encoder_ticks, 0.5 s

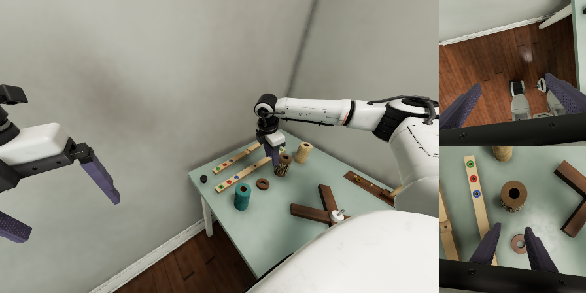R joints 91 68 -98 99 -103 96 -45, 428 -465 128, -9 -30 -95, -97 25 1, 47. L joints 119 36 -98 108 -65 92 -110, 398 130 297, 0 0 -100, 0 -100 0, 128. Torso joints 347. Base. Head -30 39. Camera 144 -43 567, 67 -39 -63, -50 -87 0
3084,2822,933,3170,873,3144,1536,47,3405,2455,931,3271,1310,3093,801,128,347,0,0,2048,1708,2494

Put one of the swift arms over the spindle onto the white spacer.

3070,2592,917,2850,849,3052,1285,47,3404,2456,932,3270,1311,3094,800,128,346,0,0,2048,1709,2494
